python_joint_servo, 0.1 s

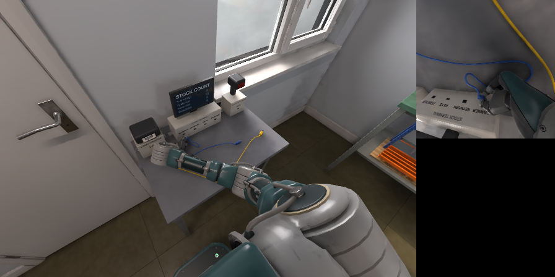R joints 26 20 -43 86 -13 -89 -97, 586 -219 41, 68 -72 -14, -11 9 -99, 0, tips 14 37 124, 16 54 125, 7 45 63, -10 43 57, -22 42 52. Torso joints 719. Base. Head -33 52. Camera 116 -44 673, 52 -33 -79, -55 -84 0
arm.servo_j([0.456, 0.344, -0.755, 1.500, -0.232, -1.558, -1.685])
arm.gripper.move(0.000)
arm.move_thumb(0.014, 0.037, 0.124)
arm.move_index(0.016, 0.054, 0.125)
arm.move_middle(0.007, 0.045, 0.063)
arm.move_ring(-0.010, 0.043, 0.057)
arm.move_little(-0.022, 0.042, 0.052)
torso.move(0.719)
base.move(0.000, 0.000, 0.000)
head.move(-0.577, 0.906)

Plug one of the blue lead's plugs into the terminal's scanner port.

arm.move_thumb(0.018, 0.064, 0.112)
arm.move_index(0.022, 0.027, 0.112)
arm.move_middle(0.007, 0.044, 0.063)
arm.move_ring(-0.010, 0.044, 0.056)
arm.move_little(-0.021, 0.042, 0.051)
